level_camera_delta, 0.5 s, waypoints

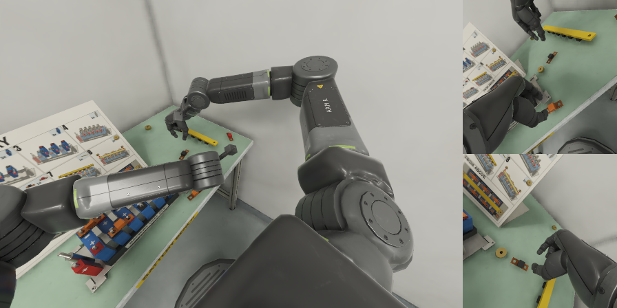R -188 424 469, -1 100 0, -94 -1 34, 11, tips 15 28 125, 15 66 126, 6 44 74, -10 40 66, -21 39 60. L -108 461 272, 1 100 0, 74 0 -67, 13, tips 15 -27 124, 15 -67 125, 7 -44 74, -10 -40 66, -22 -39 59. Base. Head -42 45. Camera 531, 3 74 67, 100 -4 0

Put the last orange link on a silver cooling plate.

R500500500500500500501t501500500i500500500m500500500r500500499l500500499 L500552500500500500500t500500500i500501500m500500500r500500499l500500500 B500500500 E501500
